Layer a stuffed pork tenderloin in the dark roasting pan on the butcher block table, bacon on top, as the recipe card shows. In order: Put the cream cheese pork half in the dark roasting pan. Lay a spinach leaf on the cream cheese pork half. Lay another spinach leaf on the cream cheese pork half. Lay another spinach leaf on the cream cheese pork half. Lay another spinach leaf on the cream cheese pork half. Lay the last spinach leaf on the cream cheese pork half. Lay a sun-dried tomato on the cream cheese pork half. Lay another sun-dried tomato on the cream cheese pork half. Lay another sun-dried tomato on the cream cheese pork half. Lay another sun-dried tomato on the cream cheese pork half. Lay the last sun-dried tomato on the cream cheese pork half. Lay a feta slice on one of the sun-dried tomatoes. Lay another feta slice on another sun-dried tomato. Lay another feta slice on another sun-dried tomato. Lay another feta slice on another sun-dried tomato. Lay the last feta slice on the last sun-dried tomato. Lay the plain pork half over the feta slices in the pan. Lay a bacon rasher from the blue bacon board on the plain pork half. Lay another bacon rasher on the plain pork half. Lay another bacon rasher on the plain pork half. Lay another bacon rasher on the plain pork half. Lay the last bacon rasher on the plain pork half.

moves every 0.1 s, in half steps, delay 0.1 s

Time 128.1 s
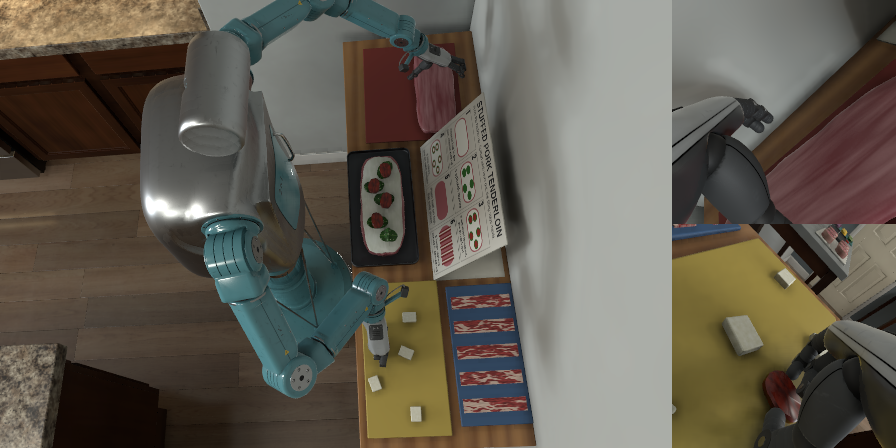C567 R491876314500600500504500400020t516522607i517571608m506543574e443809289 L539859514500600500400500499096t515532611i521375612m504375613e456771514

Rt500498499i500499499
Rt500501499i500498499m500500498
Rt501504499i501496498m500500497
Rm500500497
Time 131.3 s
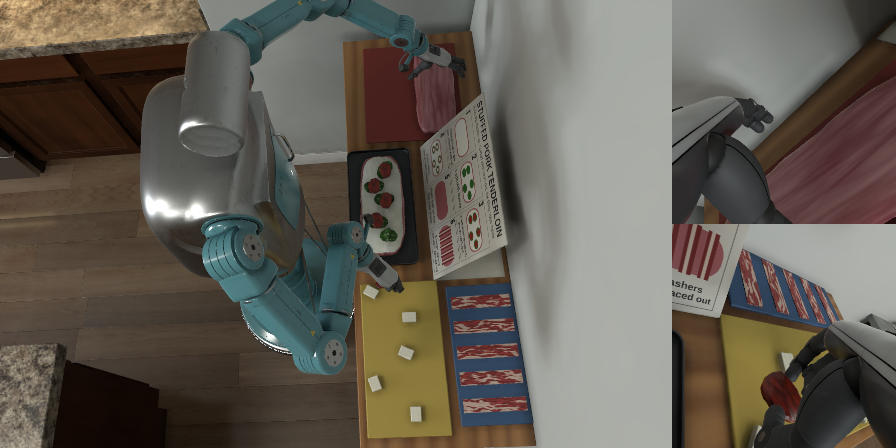C567 R496859356500600500580500439018t517524607i518568607m506545563e461809301 L539859514500600500400500499096t515532611i521375612m504375613e456771514

R507500564502464500500e526498526
R507500562502464500500e524498526
R505500562500462500500
R505500562500462500500
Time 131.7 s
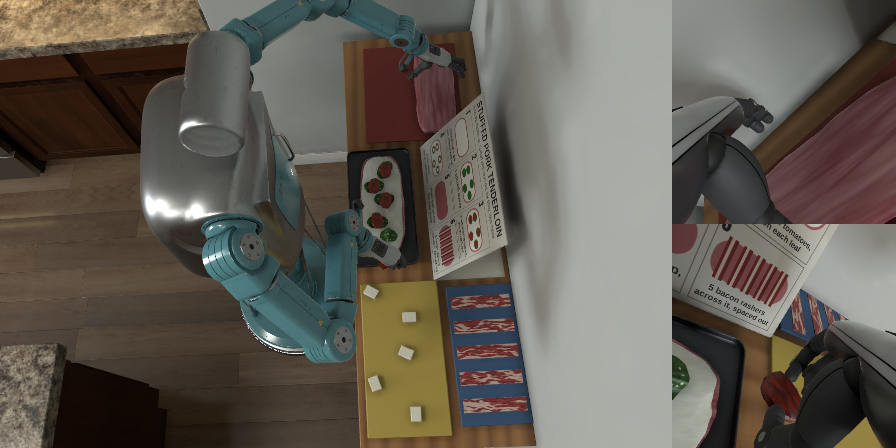C567 R497859369500600499593500463018t517524607i518568607m506545563e466808307 L539859514500600500400500499096t515532611i521375612m504375613e456771514

R507500562502462500500
R507502562502464500500
R505506560502466500500
R503522552500472500500e516500526
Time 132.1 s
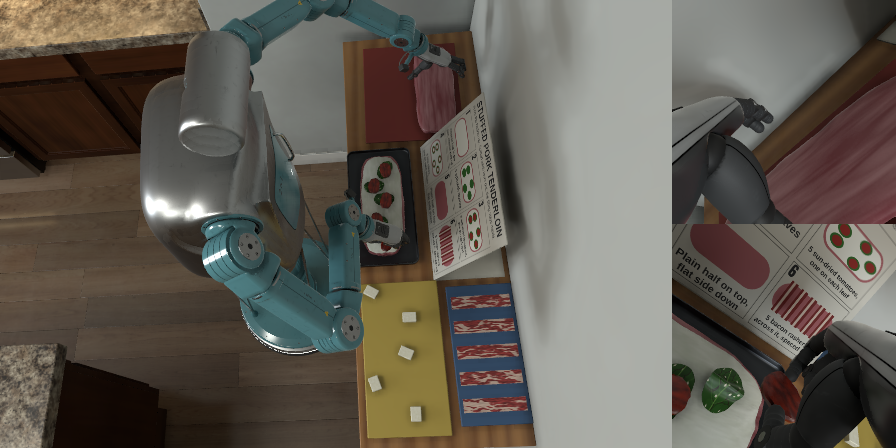C567 R498859381500600500599500487018t517524607i518568607m506545563e469808311 L539859514500600500400500499096t515532611i521375612m504375613e456771514

R503538540500480500500e508504524
R502544520e498508514
R500540506
R500530500502500500500
